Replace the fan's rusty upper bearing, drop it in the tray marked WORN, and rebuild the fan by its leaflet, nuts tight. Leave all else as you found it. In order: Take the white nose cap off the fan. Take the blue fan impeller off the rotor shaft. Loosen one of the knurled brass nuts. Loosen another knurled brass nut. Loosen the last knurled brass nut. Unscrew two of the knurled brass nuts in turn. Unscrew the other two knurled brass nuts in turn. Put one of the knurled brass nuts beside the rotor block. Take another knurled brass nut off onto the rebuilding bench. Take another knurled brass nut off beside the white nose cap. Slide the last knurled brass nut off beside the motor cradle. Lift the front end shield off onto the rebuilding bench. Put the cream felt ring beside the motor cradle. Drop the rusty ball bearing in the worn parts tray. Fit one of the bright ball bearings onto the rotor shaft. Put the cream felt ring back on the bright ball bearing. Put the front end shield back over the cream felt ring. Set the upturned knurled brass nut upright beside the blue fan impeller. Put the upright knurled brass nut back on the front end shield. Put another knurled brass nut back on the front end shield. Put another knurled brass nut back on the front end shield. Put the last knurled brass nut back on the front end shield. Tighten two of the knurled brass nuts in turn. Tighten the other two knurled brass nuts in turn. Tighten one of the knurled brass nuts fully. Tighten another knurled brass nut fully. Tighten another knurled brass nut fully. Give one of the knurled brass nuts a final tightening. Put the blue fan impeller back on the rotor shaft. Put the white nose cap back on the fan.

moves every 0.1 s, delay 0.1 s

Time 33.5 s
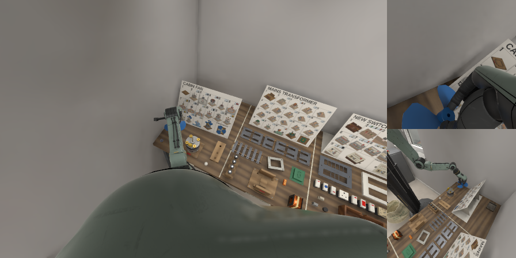C558 R467721402500600499501501600011t519535649i521575650m509554575r486552567e486654288 E483557

R498531501
R499532500t503523493i503478492
R500530500t503522493i503479492
R501523499t503521494i503480493
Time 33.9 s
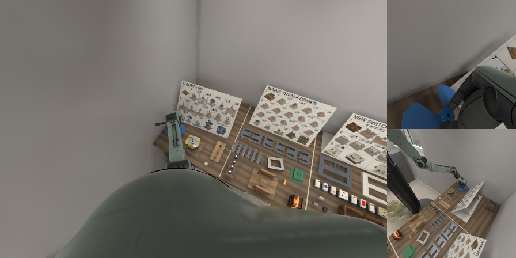C558 R466735404500600499501501600011t519535649i521576650m509554575r486552567e485652292 E483557

R501514499i503481494
R501506500t504523492i504478492
Rt503518495i503483495
Rt502511497i501490497
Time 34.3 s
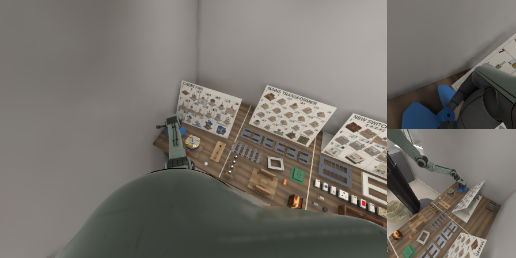C558 R466740404500600500501500600011t520535649i521576650m509554575r486552567e485650295 E483557

Ri501489497
R500501499
R500506500
R500512500t502512497
